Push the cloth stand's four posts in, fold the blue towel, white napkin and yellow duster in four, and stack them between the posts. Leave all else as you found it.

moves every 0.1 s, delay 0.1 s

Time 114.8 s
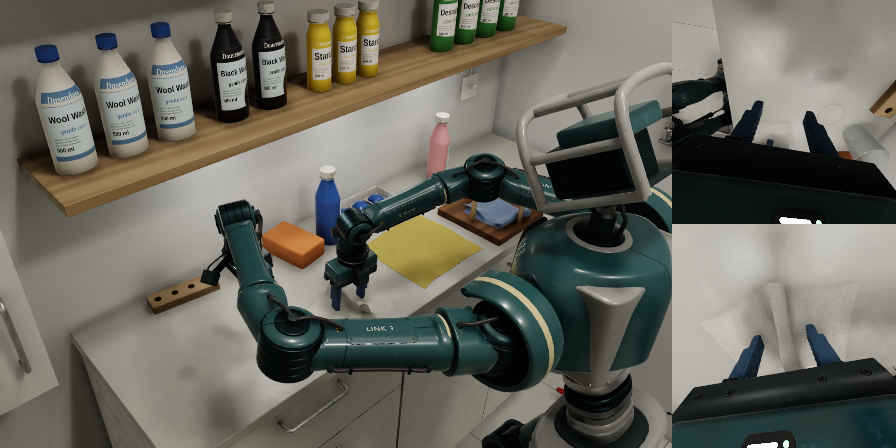C533 R508725508495600508580499560060e580655530 L463697475509599506440501580057e485648401

hold
R501500499500500500460
R500500500500500500460
R500500500500500500460
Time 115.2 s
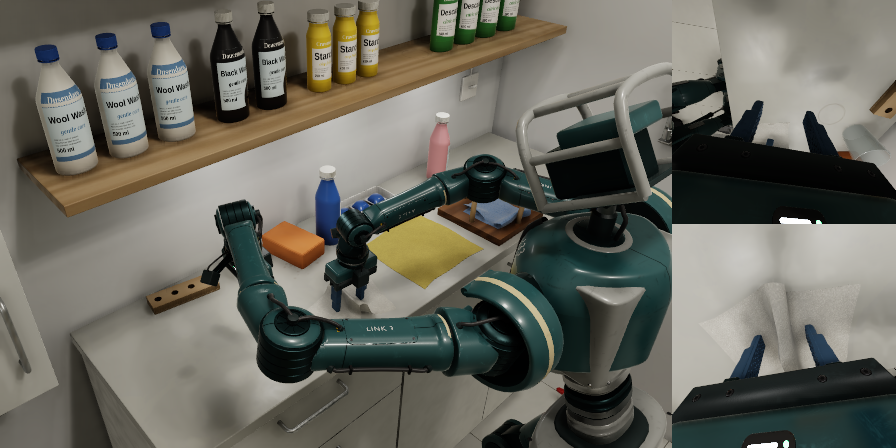C533 R508725508495600508580499560053e580655530 L463697475509599506440501580057e485648401

R500500500500500500460
R500500500500500500461
hold
hold
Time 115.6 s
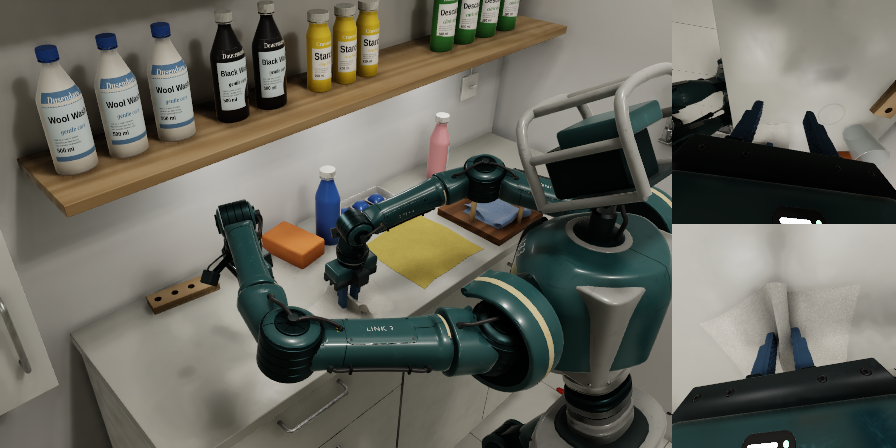C533 R508725508495600508580500560017e580655530 L463697475509599506440501580057e485648401

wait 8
R500501499
hold
hold
hold
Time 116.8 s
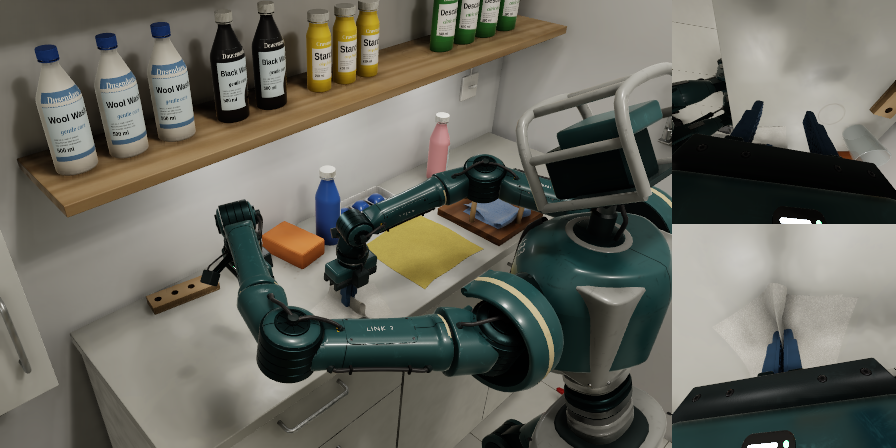C533 R508725508495600508580499560003e580655530 L463697475509599506440501580057e485648401

R500492500501500501500
R500482500503500503500
R500470501505500504500
R500461500506500504500 L501500501
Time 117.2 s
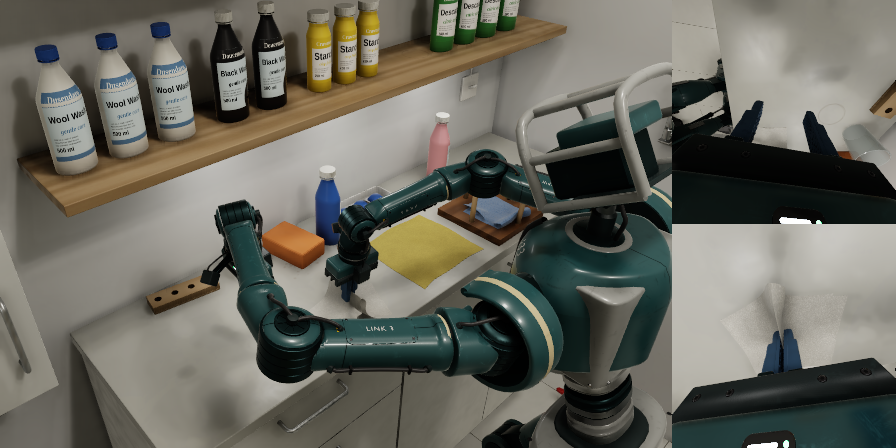C533 R508717508491599512580500561003e581650531 L463697475509599506440501580057e485648401

R502455502507501505500 L505500505
R507453507507503505500 L512500511
R521461522505510504500 L523500522
R535472536502518502500e531474527 L532500532499499501500
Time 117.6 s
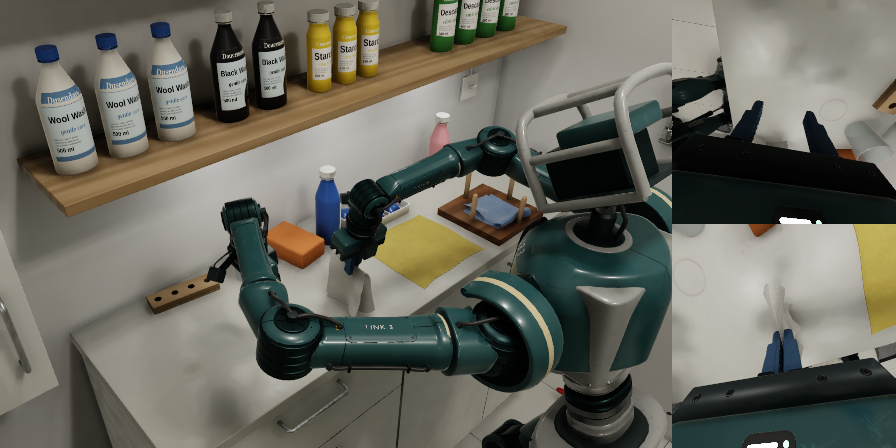C533 R512699512486596522584500555003e587637535 L468697480509599506440500580057e485647404

R543480544500522500500e536478530 L538500537499498501500
R546481546499523499500 L540499538
R546481546499523500500 L541500539500498500500
R546481547500524500500 L542500540e503491539
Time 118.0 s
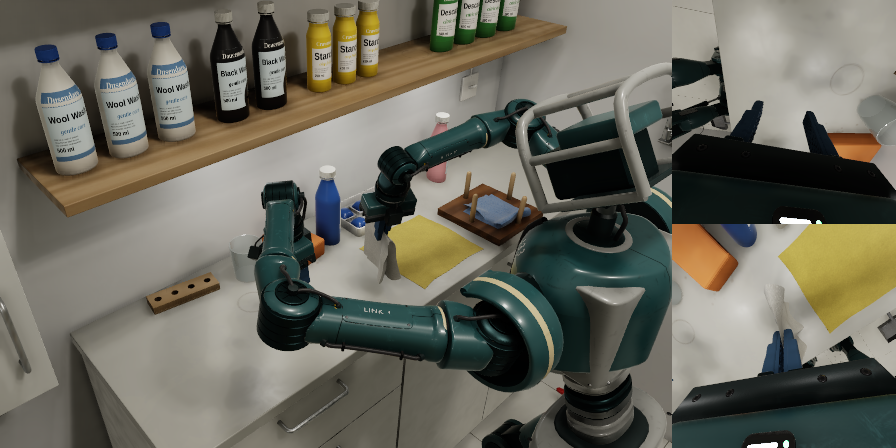C533 R531690532492596525597501525003e604628548 L485697496508600505438501579057e484645418

R546482547500524499500 L541500540499499501500
R546482546500524499500 L540499540499498501500
R546482545500523500500 L541500539
R546481545500523500500e543493511 L541500539500499500500
